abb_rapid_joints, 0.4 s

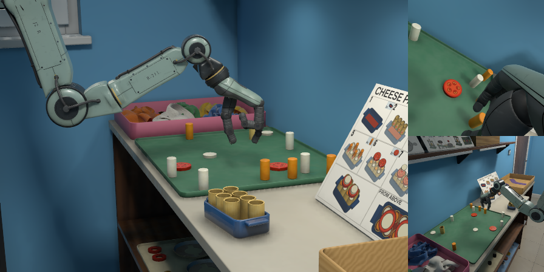R joints 37 9 109 -2 -82 2, 518 -313 109, -1 0 -100, 78 -63 -1, 22, tips 20 27 149, 20 85 150, 8 52 89, -13 48 79. Torso joints 755. Base. Camera -686 -1455 501, 66 71 -23, 73 -68 -2
MoveAbsJ [36.9,8.6,109.5,-1.6,-81.7,1.6], vmax, fine, tool0;
g_MoveTo 22.0;
Set_thumb [20.0,27.4,148.8];
Set_index [19.5,84.9,150.4];
Set_middle [8.0,52.0,89.0];
Set_ring [-13.3,48.3,79.3];
Set_torso [755.0];
Set_base [0.0,0.0,0.0];

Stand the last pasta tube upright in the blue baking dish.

MoveAbsJ [28.1,12.0,104.6,-3.1,-79.9,4.8], vmax, fine, tool0;
g_MoveTo 21.9;
Set_thumb [19.9,27.5,148.8];
Set_index [19.2,84.5,150.4];
Set_middle [8.3,52.3,89.0];
Set_ring [-13.3,48.3,79.4];
